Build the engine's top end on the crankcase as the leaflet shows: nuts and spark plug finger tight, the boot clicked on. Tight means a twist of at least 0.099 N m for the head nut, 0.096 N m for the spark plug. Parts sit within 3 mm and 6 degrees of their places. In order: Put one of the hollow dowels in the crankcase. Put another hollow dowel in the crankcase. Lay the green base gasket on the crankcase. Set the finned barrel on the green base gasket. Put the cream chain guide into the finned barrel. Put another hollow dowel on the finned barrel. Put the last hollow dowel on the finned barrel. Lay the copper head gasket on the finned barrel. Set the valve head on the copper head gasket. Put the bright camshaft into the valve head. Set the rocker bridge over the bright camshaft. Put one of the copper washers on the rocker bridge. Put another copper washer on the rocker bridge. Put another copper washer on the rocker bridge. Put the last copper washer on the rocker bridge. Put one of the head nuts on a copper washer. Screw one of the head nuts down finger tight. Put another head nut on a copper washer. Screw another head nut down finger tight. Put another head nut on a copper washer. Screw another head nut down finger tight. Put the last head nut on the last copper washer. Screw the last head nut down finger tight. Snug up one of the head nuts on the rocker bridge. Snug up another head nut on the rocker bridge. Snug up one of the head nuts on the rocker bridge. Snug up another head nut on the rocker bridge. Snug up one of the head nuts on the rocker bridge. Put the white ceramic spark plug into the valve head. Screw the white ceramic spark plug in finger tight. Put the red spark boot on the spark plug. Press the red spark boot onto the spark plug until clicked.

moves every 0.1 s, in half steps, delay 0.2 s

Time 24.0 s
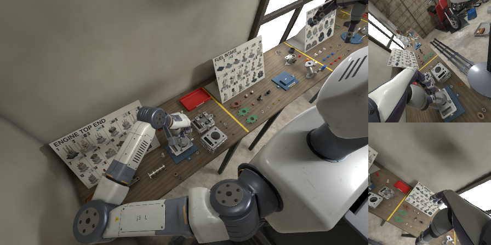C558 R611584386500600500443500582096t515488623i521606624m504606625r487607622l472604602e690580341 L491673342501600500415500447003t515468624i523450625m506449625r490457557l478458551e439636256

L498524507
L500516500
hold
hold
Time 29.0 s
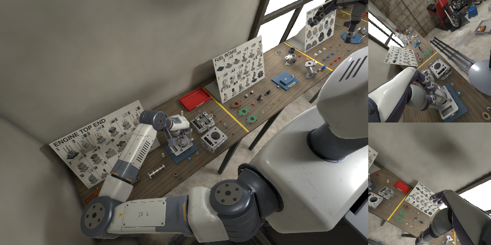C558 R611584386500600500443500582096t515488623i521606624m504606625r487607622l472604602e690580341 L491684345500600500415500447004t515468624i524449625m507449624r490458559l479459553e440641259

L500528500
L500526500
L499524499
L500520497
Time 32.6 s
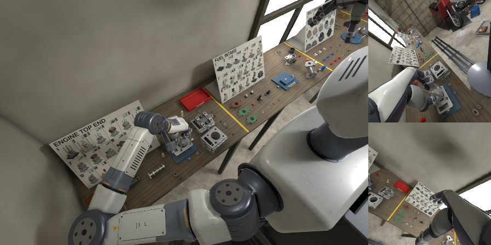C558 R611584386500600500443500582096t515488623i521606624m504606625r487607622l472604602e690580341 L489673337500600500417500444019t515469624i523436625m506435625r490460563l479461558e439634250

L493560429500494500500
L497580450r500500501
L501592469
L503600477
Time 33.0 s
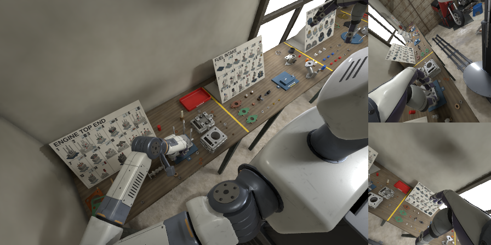C558 R611584385500600500443500582096t515488623i521606624m504606625r487607622l472604602e690580341 L487682319500600500420500440021t515471624i523436625m507435625r490460565l479461559e442627230

L506602480
L506600480
L506594486
L503584492
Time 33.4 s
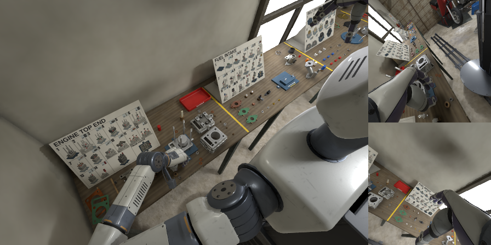C558 R611584386500600500443500582096t515488623i521606624m504606625r487607622l472604602e690580341 L488701314500600500420500440021t515471624i523436625m507435625r491460566l479461559e444630227

L502576496e503528514
L500566500
L500560500
L501554499
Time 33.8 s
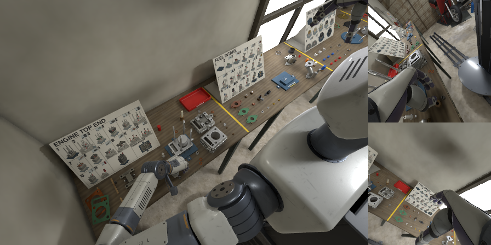C558 R611584386500600500443500582096t515488623i521606624m504606625r487607622l472604602e690580341 L489717312500600500420500440021t515471624i523436625m507435625r491460566l479461559e445636229

L500548497
L500536500
L499528501
hold
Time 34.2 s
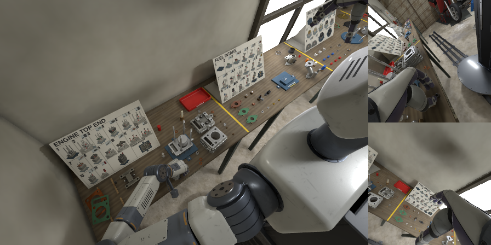C558 R611584386500600500443500582096t515488623i521606624m504606625r487607622l472604602e690580341 L489727312500600500420500440021t515471624i523436625m507435625r491460566l479461559e446641231

L500506500
hold
hold
L500508500
L500518500
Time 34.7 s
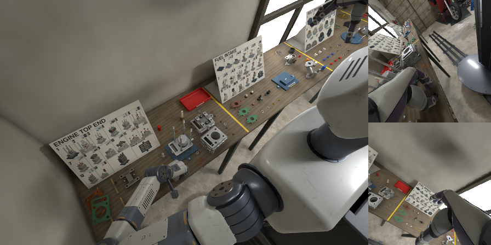C558 R611584386500600500443500582096t515488623i521606624m504606625r487607622l472604602e690580341 L489730313500600500420500440021t515471624i523436625m507435625r491460566l479461559e446643232

L500524500
L499524501
L500518500
L500514500
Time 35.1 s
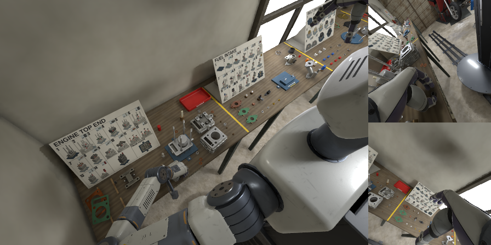C558 R611584386500600500443500582096t515488623i521606624m504606625r487607622l472604602e690580341 L488733313500600500420500440021t515471624i523436625m507435625r491460566l479461559e447644233

L500508500
L500506500
hold
hold
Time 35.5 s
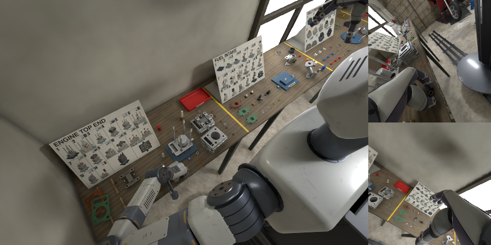C558 R611584386500600500443500582096t515488623i521606624m504606625r487607622l472604602e690580341 L488735313500600500420500440021t515471624i523436625m507435625r491460566l479461559e447646233

hold
Lt500495500i500505500m500505500
hold
Lt500495500i500506500m500506500
Lt500495500i500506500m500506500
Lt500496500i500506500m500505500
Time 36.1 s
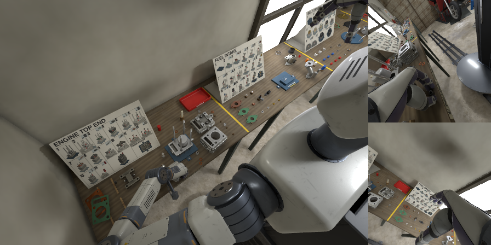C558 R611584386500600500443500582096t515488623i521606624m504606625r487607622l472604602e690580341 L488736313500600500420500440017t515469624i523438626m507437626r491460566l479461559e447646233

Lt500495500i500506500m500506500
L499502501t500498499i500502499m500502499
Lt500494498i500502499m499503498r500499499l500500499
Lt500491497m499504498r500500497l500500497
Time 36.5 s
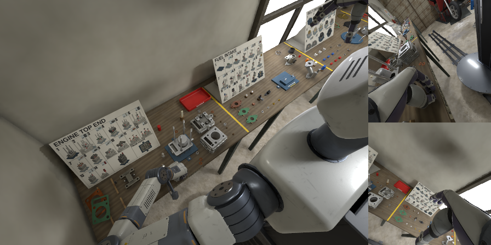C558 R611584386500600500443500582096t515488623i521606624m504606625r487607622l472604602e690580341 L488736313500600500420500440006t515465625i524446626m507443626r491460566l479461559e447646233

L499502501i499502499
L499502501m500505498r500500497
Li499502499r500500497l500500498
hold
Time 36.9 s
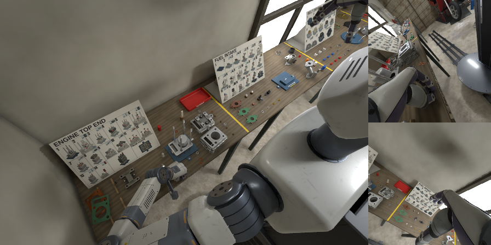C558 R611584386500600500443500582096t515488623i521606624m504606625r487607622l472604602e690580341 L488736313500600500420500440004t516464624i524447625m506444626r491460564l479461557e447646234

Lr500500497l500499498
hold
L499500501r499499498l500499498
L499492501
L497482500
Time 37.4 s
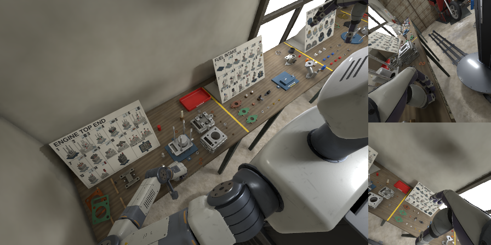C558 R611584386500600500443500582096t515488623i521606624m504606625r487607622l472604602e690580341 L488736313500600500420500440003t516464624i523447625m506444626r491460560l479460554e447646234

L500466500t499493498r500499499l500499499
L501454501
L503438503
L503426503
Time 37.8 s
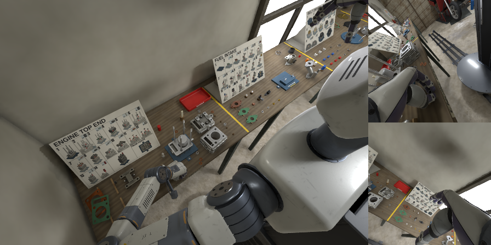C558 R611584386500600500443500582096t515488623i521606624m504606625r487607622l472604602e690580341 L488733313500600500420500440003t516464624i523447625m506444626r490459558l478459553e447644233

L503414509500502500500
L504408513500504500500
L502404517500504500500
L504404518499504499500
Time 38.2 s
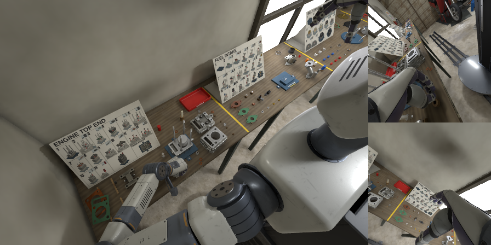C558 R611584386500600500443500582096t515488623i521606624m504606625r487607622l472604602e690580341 L488719314500600500420500440003t515464624i523447625m506444626r490459558l478458552e445638230

L502406520499504499500t499493498i500501500r500499499
L501404521499506499500
L500404523500506500500e488476517
L502406523500506500500
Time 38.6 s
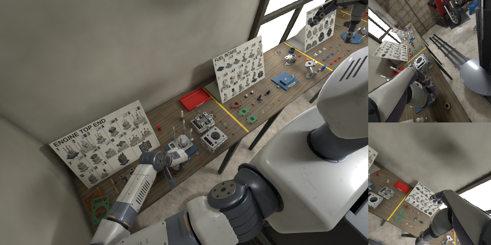C558 R611584386500600500443500582096t515488623i521606624m504606625r487607622l472604602e690580341 L489701317500600500418500442003t515464624i523447625m506444626r490458557l478458552e444633230

L502408528
L503414535499504499500
L504430557
L508450578500504500500
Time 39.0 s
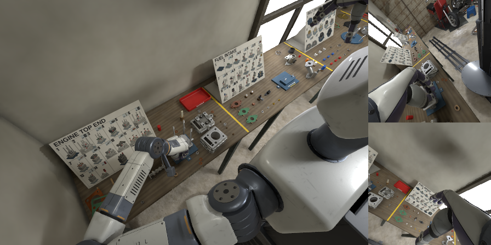C558 R611584386500600500443500582096t515488623i521606624m504606625r487607622l472604602e690580341 L489683321500600500416500445003t515463624i523447625m506444626r490458557l478458552e442629234

L511474595500502500500
L511490601
L509500602
L511502601
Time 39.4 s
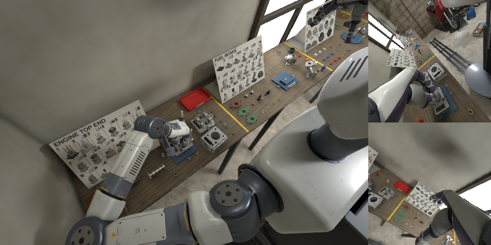C558 R611584385500600500443500582096t515488623i521606624m504606625r487607622l472604602e690580341 L490673332500600500415500447003t515463624i523447625m506444626r490458557l478458552e439634249

L511502598t498493498m500506497
L511506592
L508512575e514506570
L504520557
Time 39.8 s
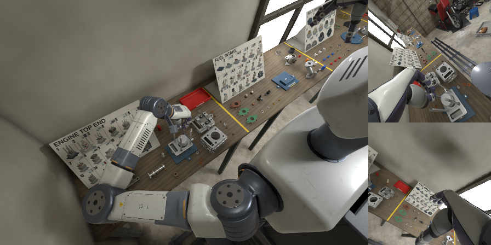C558 R611584386500600500443500582096t515488623i521606624m504606625r487607622l472604602e690580341 L492672354500600499415500447003t515463624i523447625m507444626r490458557l478458552e440639270

L501524533
L501526513
L503518500
L500510497
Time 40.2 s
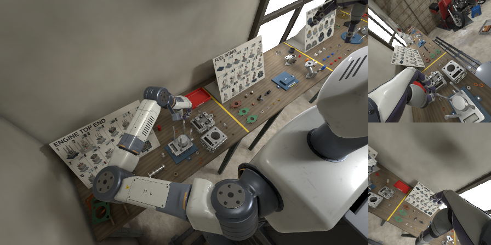C558 R611584386500600500443500582096t515488623i521606624m504606625r487607622l472604602e690580341 L493675365500600499415500447003t515464624i523447625m507443626r490458557l478458552e443640281

L500504497
L499504499
hold
hold
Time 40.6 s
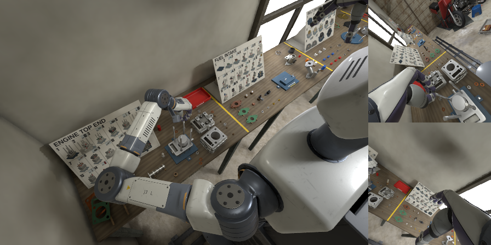C558 R611584386500600500443500582096t515488623i521606624m504606625r487607622l472604602e690580341 L493678366500600500415500447003t515464624i523447625m507443626r490458557l478458552e443642280

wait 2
L500502500
L500504500
L500504497
L500504497
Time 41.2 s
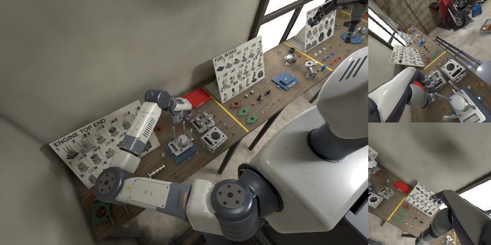C558 R611584386500600500443500582096t515488623i521606624m504606625r487607622l472604602e690580341 L493679366500600500415500447003t515464624i523447625m507443626r490458557l478458552e443642280

hold
L500502500
L500502500
hold
hold
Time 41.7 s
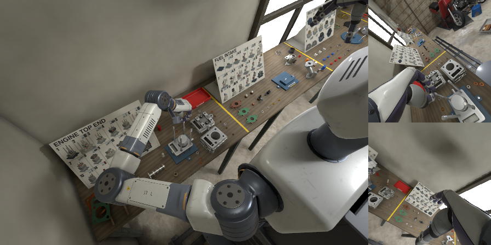C558 R611584386500600500443500582096t515488623i521606624m504606625r487607622l472604602e690580341 L493679365500600500415500447003t515464624i523447625m507443626r490458557l478458552e443642280

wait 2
L499500501t500492498i501500500
L497502500
L500504500
L501506499
L501508499
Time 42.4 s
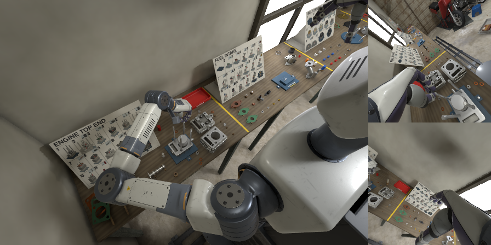C558 R611584386500600500443500582096t515488623i521606624m504606625r487607622l472604602e690580341 L493680365500600500415500447003t515463625i524447625m507443626r490458557l478458552e443642280

L500508500
L500508500t500494498i499502499m499506497
L500506500
L500506500
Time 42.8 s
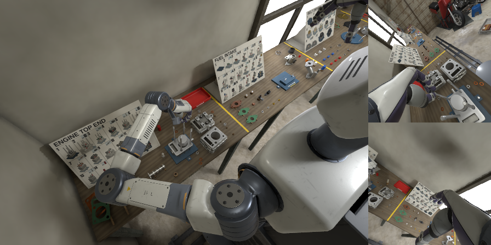C558 R611584386500600500443500582096t515488623i521606624m504606625r487607622l472604602e690580341 L493681365500600500415500447003t516463625i524447625m507443626r490458557l478458552e443643279

L501504501
L501504501t499493498i499500500m499506497
hold
hold
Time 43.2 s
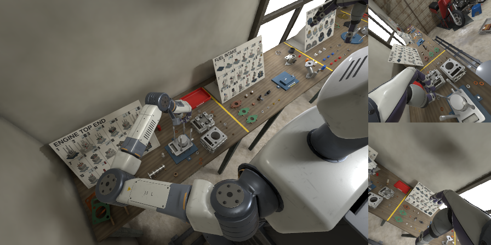C558 R611584386500600500443500582096t515488623i521606624m504606625r487607622l472604602e690580341 L493682365500600500415500447003t516463624i524448625m506444625r490458557l478458552e444643279

hold
L500510500
L500520500t498493498i500501500
L500530500
